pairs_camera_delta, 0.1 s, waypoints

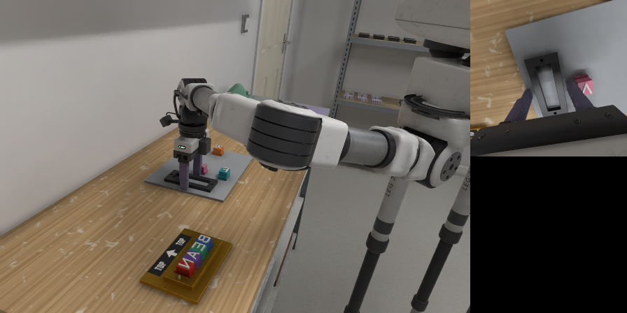R -115 52 891, -8 90 43, 31 -39 87, 67. Camera 463, 9 -90 -43

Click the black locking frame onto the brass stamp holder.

position x=+0 y=+2 z=+1 rotation rx=+0.0 ry=+0.3 rz=+0.2
